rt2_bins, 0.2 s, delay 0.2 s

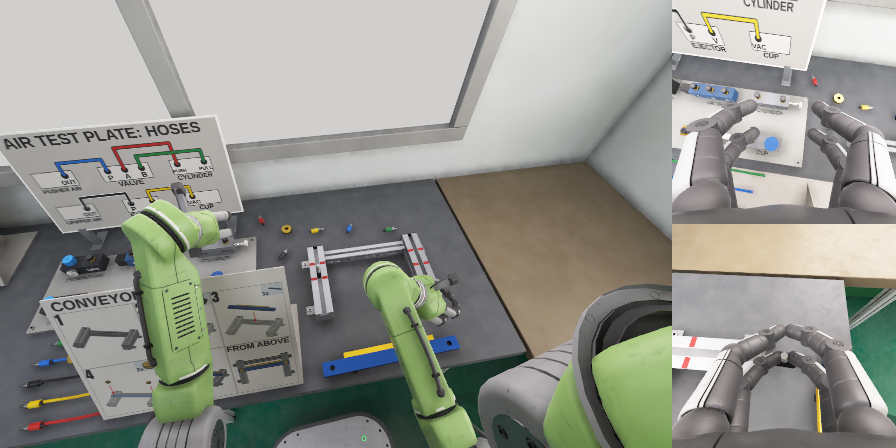R 339 -335 73, 3 -70 -71, -100 -5 0, 0, tips 18 -4 146, 18 8 146, -18 11 147, -18 -10 147. L 561 187 221, 64 5 -76, 8 -100 0, 60, tips 18 38 146, 18 -38 147, -18 -38 147, -18 38 147. Base. Camera 106 -16 743, 61 -13 -78, -20 -98 0

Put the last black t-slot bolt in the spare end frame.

0 134 128 128 128 128 134 255 128 128 128 128 128 128 128 128 128 128 128 128 128 128 128 128 128 128 135 128 128 128 128 128 128 128 128 128 128 128 128 128 128 128
